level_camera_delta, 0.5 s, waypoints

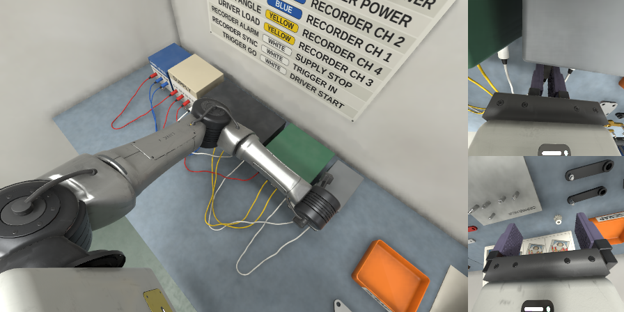R 437 553 -280, 0 100 0, -64 0 76, 94. L 208 630 144, 14 98 15, 71 1 -70, 12. Base. Head 50 62. Camera 1510, 0 88 47, 100 0 0

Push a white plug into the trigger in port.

R500500500 L508500509500500500489 B500500500
